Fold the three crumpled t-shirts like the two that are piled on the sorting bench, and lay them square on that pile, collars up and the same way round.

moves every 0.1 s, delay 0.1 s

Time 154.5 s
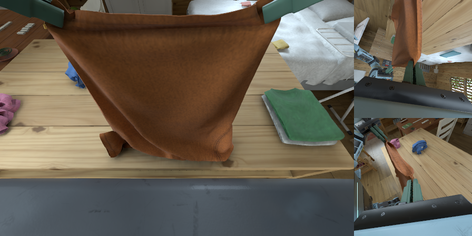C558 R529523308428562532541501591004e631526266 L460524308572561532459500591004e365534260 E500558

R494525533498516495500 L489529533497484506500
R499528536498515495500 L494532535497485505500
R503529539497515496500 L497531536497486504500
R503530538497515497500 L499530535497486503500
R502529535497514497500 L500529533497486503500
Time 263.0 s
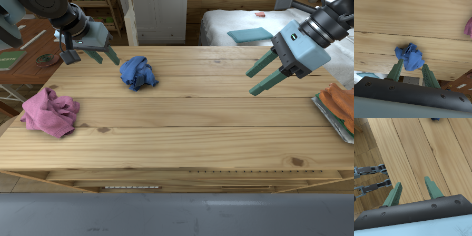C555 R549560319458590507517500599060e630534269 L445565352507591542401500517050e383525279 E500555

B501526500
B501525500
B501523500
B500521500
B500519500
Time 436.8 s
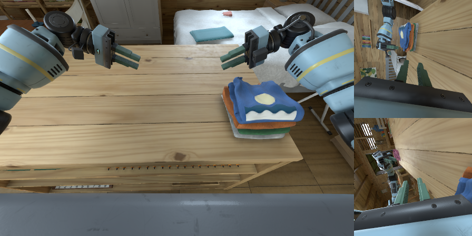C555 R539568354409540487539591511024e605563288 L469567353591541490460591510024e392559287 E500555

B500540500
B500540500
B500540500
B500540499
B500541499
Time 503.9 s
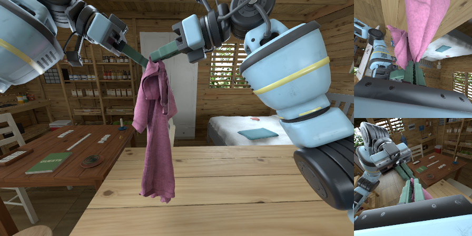C518 R485491344411531533534500594008e567537296 L483496345580556520475500597004e414521286 E500518

hold
hold
hold
hold
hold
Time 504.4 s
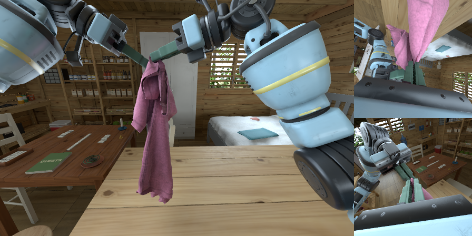C518 R485491344411531533534500594008e567537296 L483496345580556520475500597004e414521286 E500518

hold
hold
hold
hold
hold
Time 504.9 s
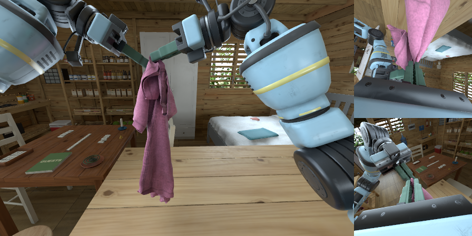C518 R485491344411531533534500594008e567537296 L483496345580556520475500597004e414521286 E500518

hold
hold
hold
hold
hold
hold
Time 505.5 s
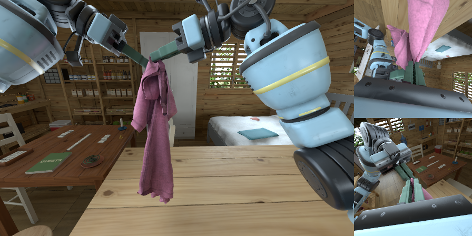C518 R485491344411531533534500594008e567537296 L483496345580556520475500597004e414521286 E500518

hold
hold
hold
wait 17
R500500498
R502500496
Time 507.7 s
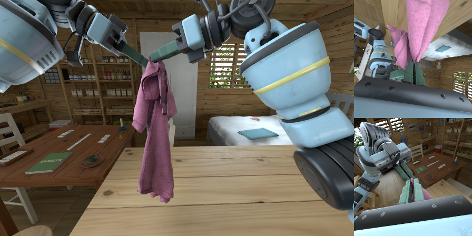C518 R485491344411531533534500594008e567537296 L483496345580556520475500597004e414521286 E500518

R503499496
R504499496
R504499496
R505499497
R506498497
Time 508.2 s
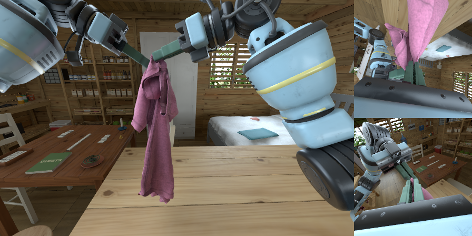C518 R487491342411531533534500594007e569537296 L484496345581556520476500597003e414521286 E500518

R506498497
R506498497
R506498497
R506498497
R505498497
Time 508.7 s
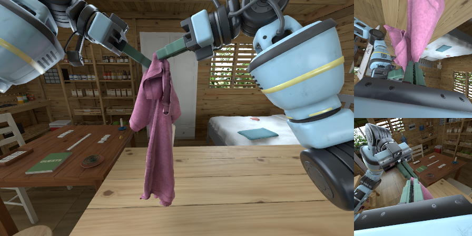C518 R490490341411531532534500594006e571537296 L484496345581556520476500597003e414521286 E500518

R505498498
R505498499
R505498499
R503499499
hold
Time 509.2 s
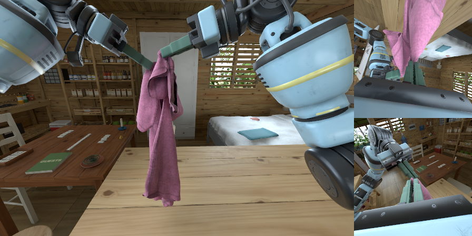C518 R493489340411531532534500594006e572537295 L484496345580556521475500597003e414521286 E500518

hold
R500500500
hold
hold
hold
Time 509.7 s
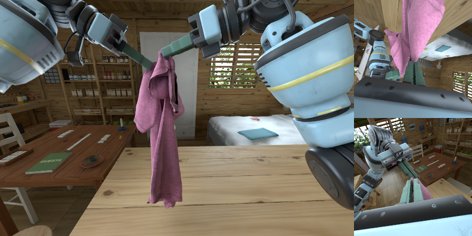C518 R493489340411531532534500594006e573537295 L484496345580556521475500597003e414521286 E500518

hold
hold
hold
hold
hold
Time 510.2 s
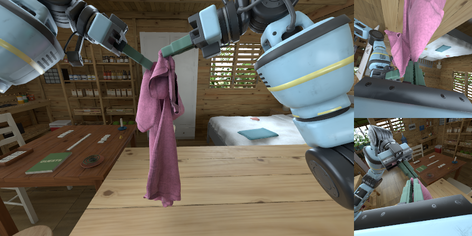C518 R493489340411531532534500594006e573537295 L484496345580556521475500597003e414521286 E500518

hold
hold
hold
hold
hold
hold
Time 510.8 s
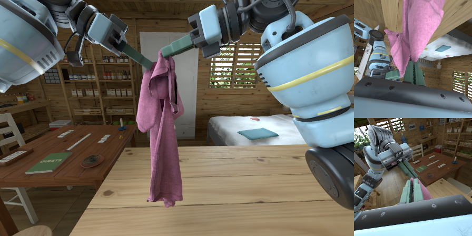C518 R493489340411531532534500594006e573537295 L484496345580556521475500597003e414521286 E500518

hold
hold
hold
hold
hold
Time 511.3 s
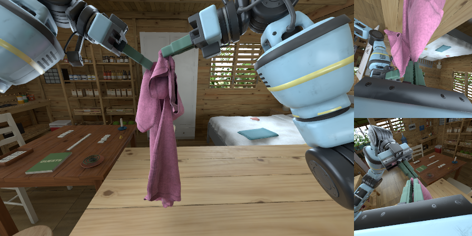C518 R493489340411531532534500594006e573537295 L484496345580556521475500597003e414521286 E500518

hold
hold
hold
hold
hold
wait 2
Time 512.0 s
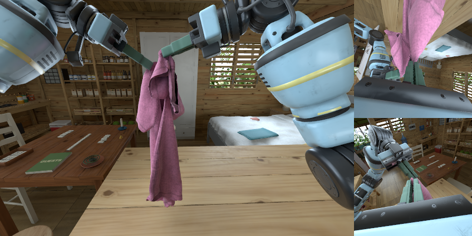C518 R493489340411531532534500594006e573537295 L484496345580556521475500597003e414521286 E500518

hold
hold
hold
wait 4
R504503498
R508506496
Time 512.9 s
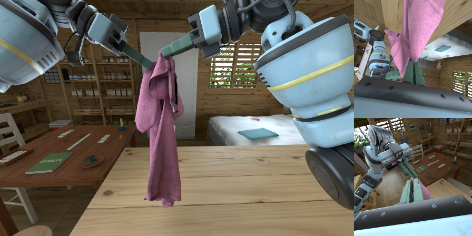C518 R493489340411531532534500594006e573538295 L484496345580556521475500597003e414521286 E500518

R512511495500499500500
R514516493500498500500e511519502
R518520492 Le500498499
R521522492499498500500
R521523492500498501500
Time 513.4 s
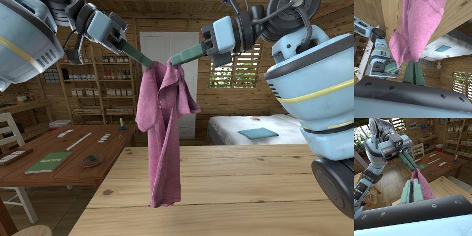C518 R500496336410531531532500595006e581547295 L484495345580556520475500597003e414519286 E500518

R520529496500498501500
R519529501500498501500
R518527505500498501500
R518527505500498502500
R517528503501499502500e511530493
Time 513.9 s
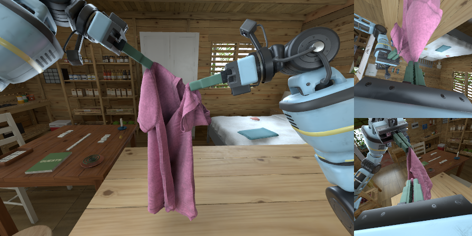C518 R511511336408529528529500596006e590563293 L484496345580556521475500597003e414520286 E500518

R515529503501499502500
R512530504500499502500
R508532505500499502500
R505533504
R501535503500499501500
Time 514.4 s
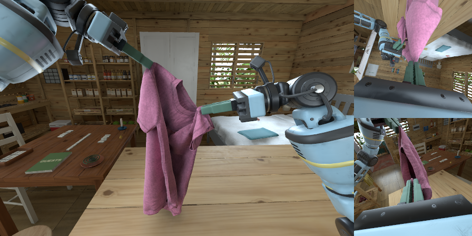C518 R517527338407525527528500596006e595578288 L484495345580556521475500597003e414520286 E500518

R498535503
R496535504
R493533504
R492532504
R491531504e494520492
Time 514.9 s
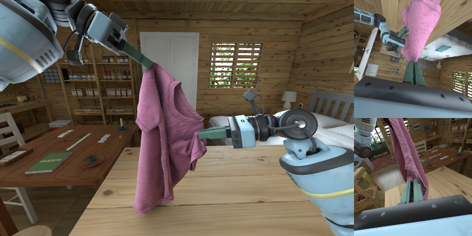C518 R515546340407524526527501596006e595591283 L484495345580556521475500597003e414520286 E500518

R490527503
R489523502
R491518501
R494512501
R498506501
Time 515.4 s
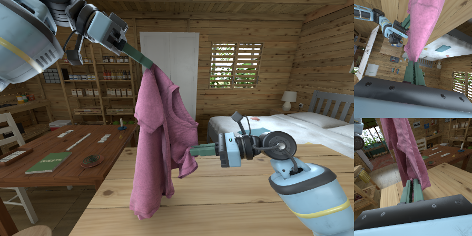C518 R511558342407524526527501596006e593598280 L484496345580556521475500597003e414520286 E500518

hold
hold
R500500500
hold
hold
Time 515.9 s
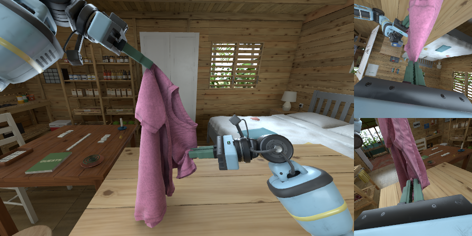C518 R510559342407524526527501596006e593598280 L484496345580556521475500597003e414520286 E500518

hold
hold
hold
hold
hold
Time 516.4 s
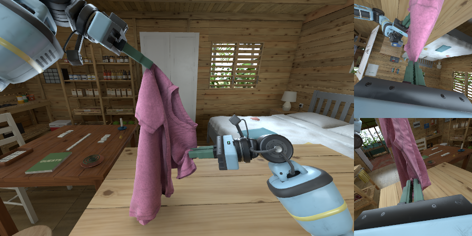C518 R510559342407524526527501596006e593598280 L484496345580556521475500597003e414520286 E500518

hold
hold
R500500500500500500530
hold
hold
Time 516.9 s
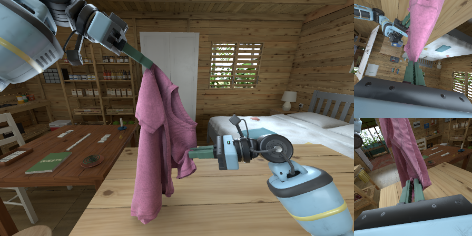C518 R510559342407524526527501596023e593598280 L484496345580556521475500597003e414520286 E500518

hold
hold
hold
hold
R507499497500500500504
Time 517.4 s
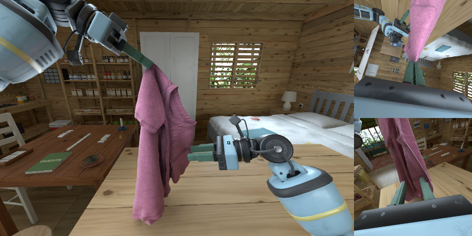C518 R510559342407524526527501596036e593598280 L484496345580556521475500597003e414520286 E500518

R515496494500500500510
R522489493
R524483494
R519481496
R511483497
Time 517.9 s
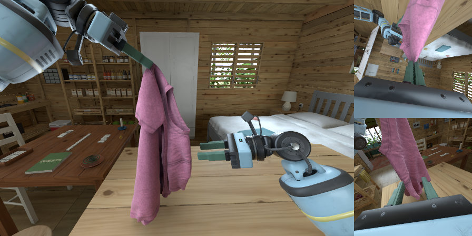C518 R520554339407524526527501596046e599595278 L484496345580556521475500597003e414520286 E500518

R504490498
hold
hold
hold
hold
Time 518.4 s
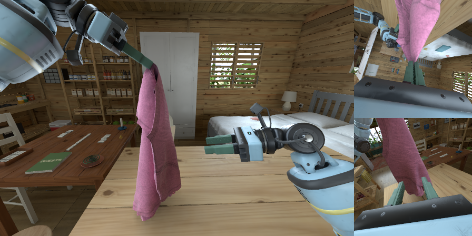C518 R521550338407524526527501596046e600593279 L484496345580556521475500597003e414520286 E500518

R500500500
hold
hold
hold
hold
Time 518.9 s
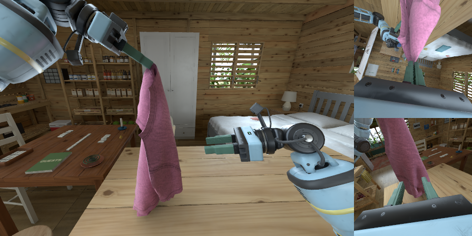C518 R521550338407524526527501596046e600593279 L484496345580556521475500597003e414520286 E500518

hold
hold
hold
hold
hold
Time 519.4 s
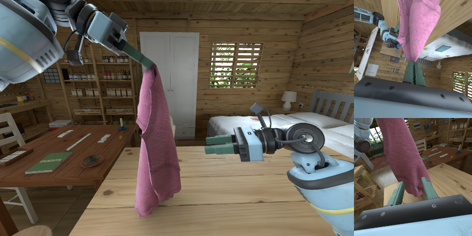C518 R521550338407524526527501596046e600594279 L484496345580556521475500597003e414520286 E500518

hold
hold
hold
hold
hold
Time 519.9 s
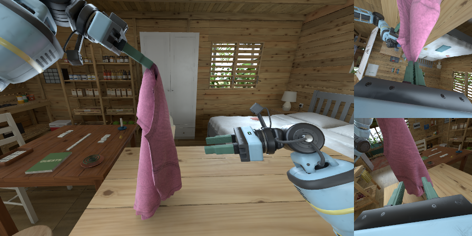C518 R521550338407524526527501596046e600593279 L484496345580556521475500597003e414520286 E500518

hold
hold
R500500500501501500500 L501500501500498500500
R500501500501502500500 L502500502500496500500
R501502500500503501500 L502499502500494500500
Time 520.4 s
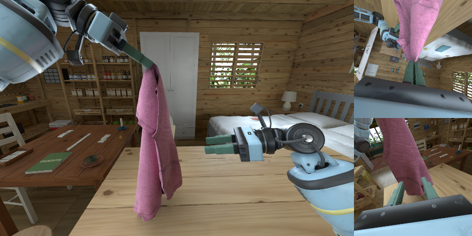C518 R521550338407524527528500596046e600594279 L484496345580556522473500596003e413520286 E500518

R501503500500504502500 L502499502500492499500
R502503500501506502500 L503498503500489499500
R502504499501507502500 L504499504500488500500
R501504499501507502500 L504498505501488500500
R501504500501506502500 L504499505501487499500
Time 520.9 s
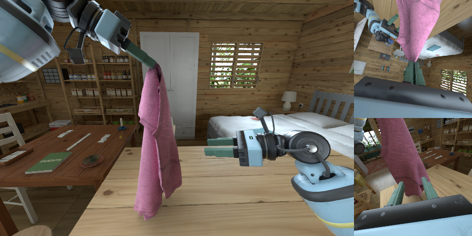C518 R522552338409521537537500593046e602598275 L486495347575556536457500590003e411519285 E500518

R500504500501506502500 L504498505500487499500
R499504500501507502500e498510493 L505499505500488500500
R499504500501507502500 L505498505500488500500
R500504501501507502500 L505499504500488500500
R500504501501507501500 L504499505501487499500
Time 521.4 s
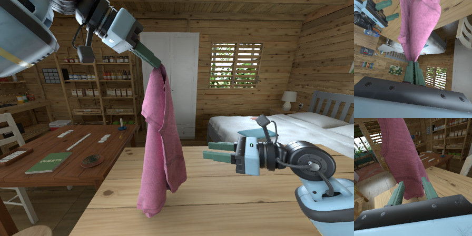C518 R522554338414517548549500587046e601603271 L488495350565555553437500578003e410517283 E500518

R500504501501506501500 L504499505501487499500
R499504502502506502500 L504499505500487500500e504489495
R498504503502507502500 L505500505500488500500
R497503503501507502500 L505499506501488500500
R496503502501507502500 L505500506501487500500
